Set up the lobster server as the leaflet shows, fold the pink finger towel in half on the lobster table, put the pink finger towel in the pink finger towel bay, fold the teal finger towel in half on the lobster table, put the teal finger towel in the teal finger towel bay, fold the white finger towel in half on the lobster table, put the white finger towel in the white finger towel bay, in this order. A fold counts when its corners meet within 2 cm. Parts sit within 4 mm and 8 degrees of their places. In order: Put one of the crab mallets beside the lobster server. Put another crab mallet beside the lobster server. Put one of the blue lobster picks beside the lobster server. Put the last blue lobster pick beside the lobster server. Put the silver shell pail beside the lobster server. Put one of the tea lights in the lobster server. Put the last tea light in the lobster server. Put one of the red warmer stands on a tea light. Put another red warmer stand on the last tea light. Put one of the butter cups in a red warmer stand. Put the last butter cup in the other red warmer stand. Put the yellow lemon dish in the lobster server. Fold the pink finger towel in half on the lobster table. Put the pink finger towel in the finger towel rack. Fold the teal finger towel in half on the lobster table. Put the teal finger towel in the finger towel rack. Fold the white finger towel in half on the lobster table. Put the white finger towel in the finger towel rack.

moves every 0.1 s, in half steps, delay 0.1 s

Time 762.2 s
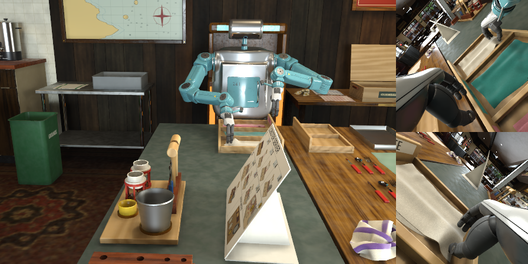C517 R541644692500599485500485401037t515520625i521573625m504572625e487598774 L605620740500600504511496599036t515479624i521428625m504428625e678586775

R499504490498500500500
R497504490
hold
Rt501501499
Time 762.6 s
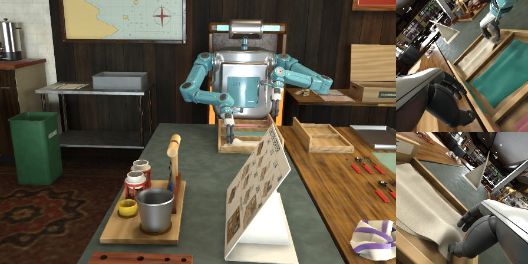C517 R541644690500599484500484401036t516521625i521573625m504572625e488598773 L605620740500600504511496599036t515479624i521428625m504428625e678586775

R500504498t500501499
hold
hold
R500498500
R500494500
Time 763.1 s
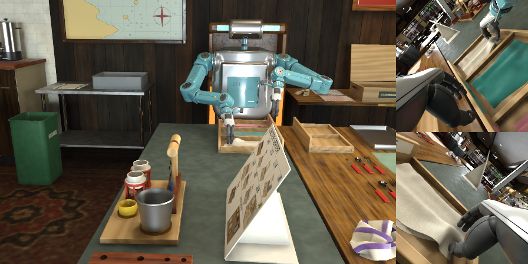C517 R541644690500599484500484401036t516522624i521573625m504572625e488598773 L605620739500600504511496599036t515479624i521428625m504428625e678586775

R500486500
R498478500t499500500
R494470496
R490464493
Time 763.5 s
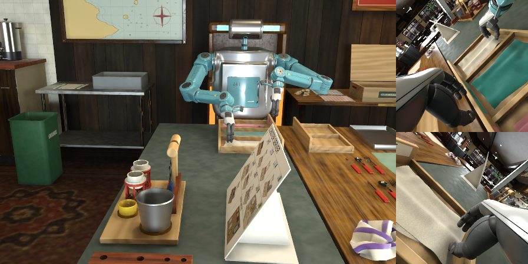C517 R541641690500599484500484401035t516522624i521573625m504572625e487596773 L605620739500600504511496599036t515479624i521428625m504428625e678586775

R485464491
R483468491
R483474491
R485482491
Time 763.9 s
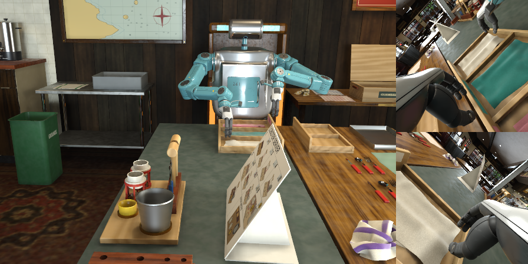C517 R538633688500599484500484401035t515522624i521573625m504572625e485593772 L605620739500600504511496599036t515479624i521428625m504428625e678586775

R492492494
hold
hold
R490500499502496500500
